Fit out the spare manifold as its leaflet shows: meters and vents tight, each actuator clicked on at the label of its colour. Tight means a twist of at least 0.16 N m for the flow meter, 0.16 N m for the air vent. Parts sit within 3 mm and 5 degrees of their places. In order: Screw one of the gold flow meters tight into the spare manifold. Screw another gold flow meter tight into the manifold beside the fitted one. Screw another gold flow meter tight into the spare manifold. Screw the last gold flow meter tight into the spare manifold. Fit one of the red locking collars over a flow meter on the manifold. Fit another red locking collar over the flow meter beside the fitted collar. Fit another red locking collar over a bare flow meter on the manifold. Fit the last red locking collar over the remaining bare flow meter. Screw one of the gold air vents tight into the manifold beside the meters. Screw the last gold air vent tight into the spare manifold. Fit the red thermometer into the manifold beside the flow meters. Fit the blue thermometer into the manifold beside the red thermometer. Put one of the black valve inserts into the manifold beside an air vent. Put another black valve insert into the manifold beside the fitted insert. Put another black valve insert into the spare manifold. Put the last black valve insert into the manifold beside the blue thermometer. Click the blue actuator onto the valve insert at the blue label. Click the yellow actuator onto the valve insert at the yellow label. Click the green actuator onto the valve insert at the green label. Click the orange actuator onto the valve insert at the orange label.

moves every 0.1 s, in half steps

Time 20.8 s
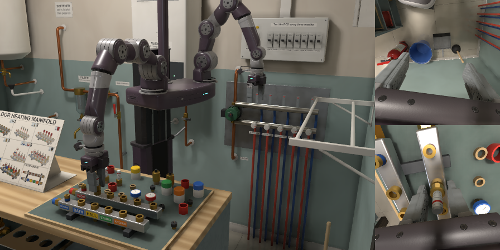C516 R426644531500600500531500595035e439525563 L591594673500600500565500576094e558478690

R499500502500382500500
R499500502500382500500
R501498503500382500500
R501498503500394500500
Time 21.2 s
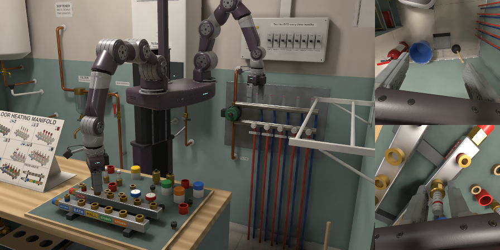C516 R426644531500600501449500586035e439526563 L591594673500600500565500576094e558477690

R501496503498420499500
R499496502498450499465
hold
R499498502
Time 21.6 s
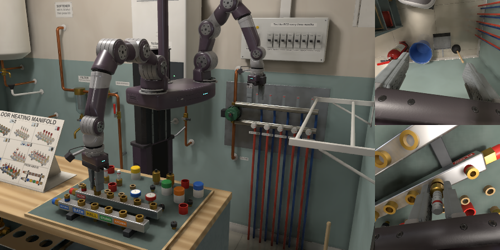C516 R426644531500600500426500567023e439526563 L591594673500600500565500576094e558478690

hold
R499498502499516502500
R499498502500542500500
R499498502500574500500
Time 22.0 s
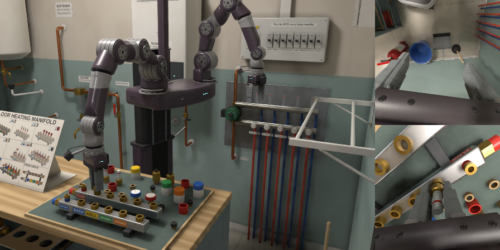C516 R426644531501600500441500580023e439526563 L591594673500600500565500576094e558477690

R499498502499600502500
R501498503500614500500
R501500503500618500500
R501500503500618500500
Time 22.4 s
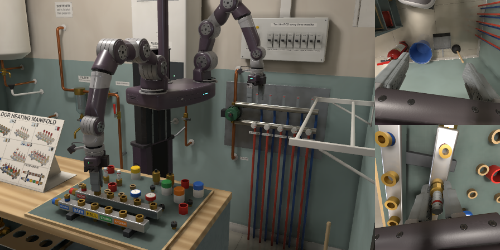C516 R426644531500600500518500598023e439526563 L591594673500600500565500576094e558477690

R501498503500620500500
R501498503500620500500
R501498503500618500500
R501498503500620500500
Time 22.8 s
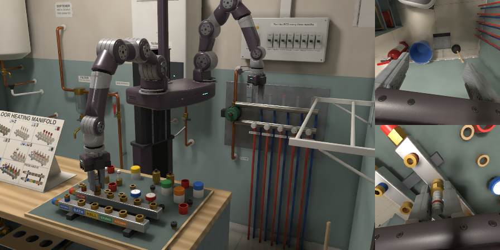C516 R426644531500600500586500551023e439526563 L591594673500600500565500576094e558478690

R501498503500620500500
R501498503500620500500
R501498503500618500500
R501498503500618500500
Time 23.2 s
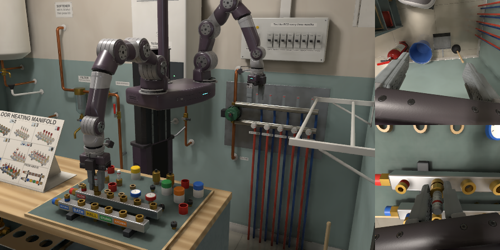C516 R426644531500600500595500468023e440526563 L591594673500600500565500576094e558478690

R501498503500620500500
R501498503500620500500
R501498503500618500500e496498494 Le500502500
R501498503500618500500
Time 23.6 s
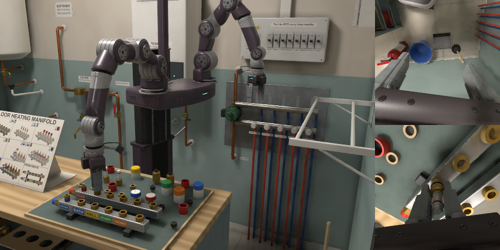C516 R426644531500600500537500407023e439526563 L591594673500600500565500576094e558478690

R501498503500620500500
R501498503500620500500
R501498503500620500500
R501500503500618500500
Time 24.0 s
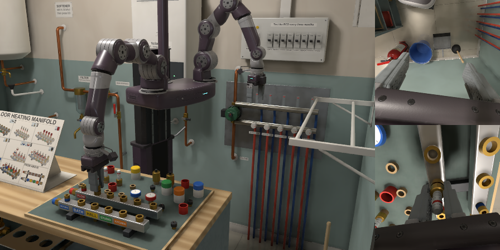C516 R426644531500600500453500412023e439526562 L591594673500600500565500576094e558478690

R501500503500618500500
R501498503500618500500
R501498503500620500500
R501498503500606500500
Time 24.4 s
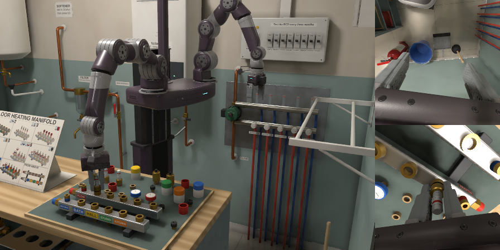C516 R426644531500600500403500476023e439526562 L591594673500600500565500576094e558478690

R501498503500580500500
R499498502500550500500
R499498502500522500500
hold
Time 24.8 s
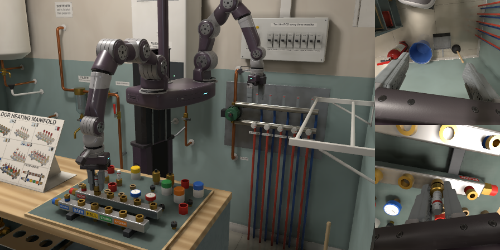C516 R426644531500600500400500507023e439526563 L591594673500600500565500576094e558478690

hold
R499498502500500500515
R499498502500500500512
hold
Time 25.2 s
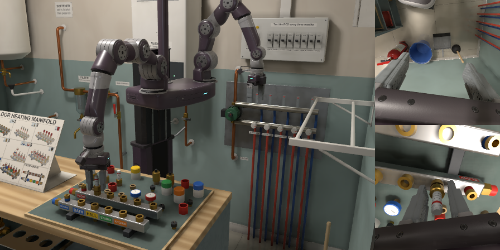C516 R426644531500600500400500507035e439526562 L591594673500600500565500576094e558478690

R501498503
R501498503500496500500
R501498503500472500500
R501498503500442500500
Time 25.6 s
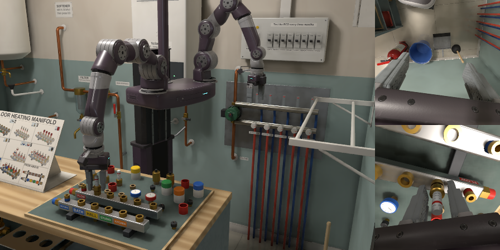C516 R426644531500600501400500494035e439526562 L591594673500600500565500576094e558478690

R501498503500412500500
R501498503498392499500
R501498503498382499500
R499498502500382500500
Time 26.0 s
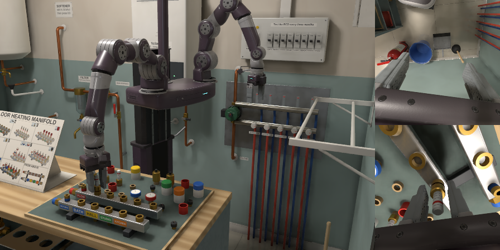C516 R426644531500600500433500426035e439526563 L591594673500600500565500576094e558478690

R499498502500380500500
R499498502500380500500
R499498502500380500500
R499496502500382500500
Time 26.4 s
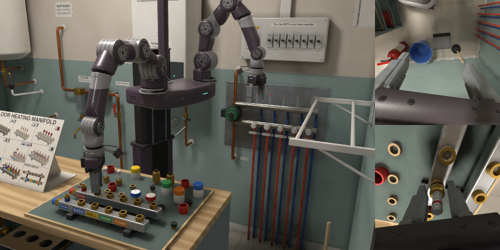C516 R426644531500600500513500401035e439526563 L591594673500600500565500576094e558478690

R501496503500382500500
R501498503500382500500
R501498503500380500500
R499498502500380500500
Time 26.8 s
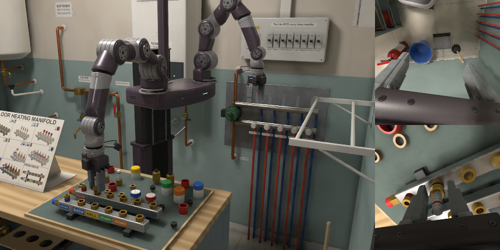C516 R426644531500600500584500445035e439526563 L591594673500600500565500576094e558478690

R499498502500380500500
R499498502500382500500
R499496502500382500500
R499496502500380500500
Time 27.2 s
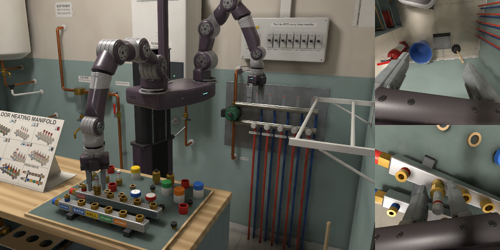C516 R426644531500600500596500528035e439526563 L591594673500600500565500576094e558478690

R501498503500380500500
R501498503500382500500
R501498503500382500500
R501498503500380500500
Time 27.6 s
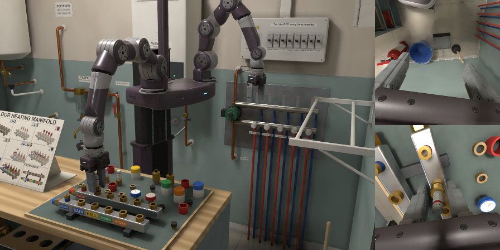C516 R426644531500600500542500591035e439526563 L591594673500600500565500576094e558478690

R501498503500380500500
R499496502500382500500
R499498502500382500500
R499498502500384500500
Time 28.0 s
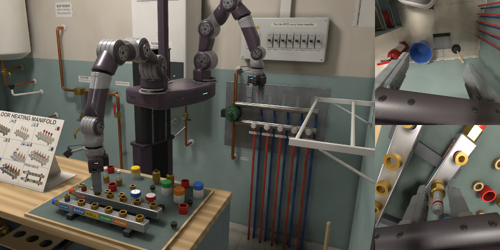C516 R426644531500600501458499591035e439526563 L591594673500600500565500576094e558478690

R501498503498406499500
R501498503498434499465
R501498503500466500500
hold
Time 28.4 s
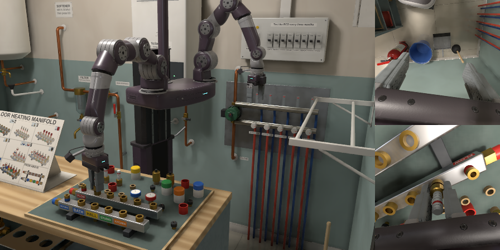C516 R426644531500600500425500566023e439526563 L591594673500600500565500576094e558478690

hold
R501498503500506500500
R501498503500530500500
R500498500500558500500
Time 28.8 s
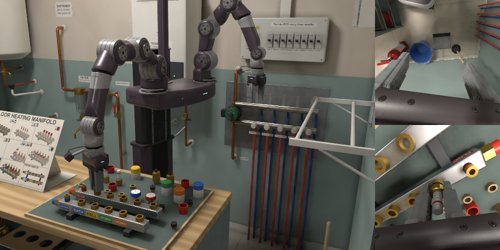C516 R426644531500600500435500576023e439526563 L591594673500600500565500576094e558478690

R502498501500588500500
R501498503500608500500
R501498503500618500500
R501498503500620500500
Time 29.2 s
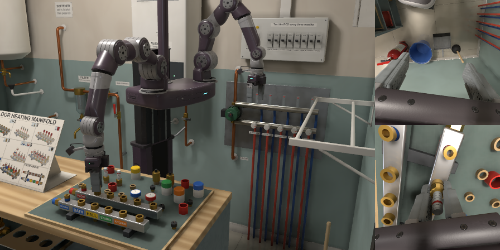C516 R426644531500600500507500600023e439526563 L591594673500600500565500576094e558478690

R501498503500618500500
R501498503500618500500
R501498503500618500500
R501498503500620500500
